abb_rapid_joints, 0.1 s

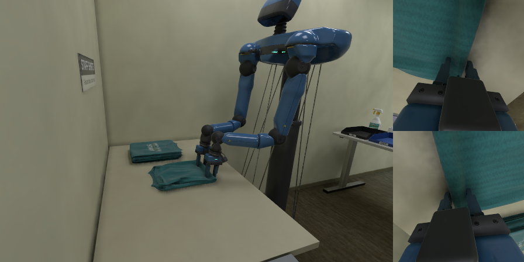R joints -22 2 91 -3 -85 -68, 455 -76 18, 15 0 -99, 99 0 15, 37. L joints -22 2 91 -3 -85 -68, 455 75 18, 15 0 -99, -99 0 -15, 38. Torso joints 736. Base. Camera 901 1030 571, -33 -90 -27, -94 34 3
T_ROB_R: MoveAbsJ [-22.4,2.1,91.0,-3.4,-85.3,-67.7], vmax, fine, tool0;
T_ROB_R: g_MoveTo 37.4;
T_ROB_L: MoveAbsJ [-22.2,2.1,91.0,-3.0,-85.0,-67.5], vmax, fine, tool0;
T_ROB_L: g_MoveTo 38.1;
Set_torso [735.9];
Set_base [0.0,0.0,0.0];

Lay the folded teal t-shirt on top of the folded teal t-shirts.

T_ROB_R: MoveAbsJ [-22.4,2.0,90.8,-3.7,-84.1,-67.6], vmax, fine, tool0;
T_ROB_R: g_MoveTo 32.4;
T_ROB_L: MoveAbsJ [-22.5,1.9,90.9,-3.5,-83.9,-67.2], vmax, fine, tool0;
T_ROB_L: g_MoveTo 32.1;
Set_base [-0.1,0.0,0.0];
